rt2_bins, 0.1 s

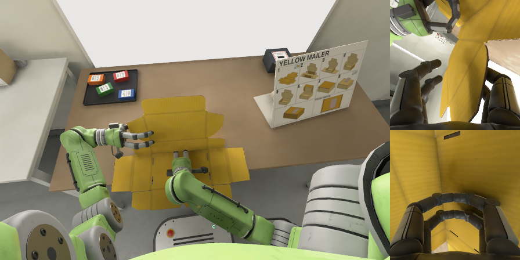R 377 7 755, 61 -1 -79, -79 2 -61, 0, tips 19 -6 130, 18 3 130, -18 3 130, -18 -6 131. L 452 109 885, 2 -100 -10, 82 7 -56, 53, tips 18 35 146, 18 -34 146, -18 -34 146, -18 35 147. Base. Camera 95 -10 1497, 49 -7 -87, -13 -99 0

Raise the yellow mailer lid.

0 128 128 128 128 128 128 255 128 128 128 128 128 128 128 128 128 128 128 128 133 128 126 126 133 129 150 128 128 128 128 128 128 128 128 128 128 128 128 128 128 128
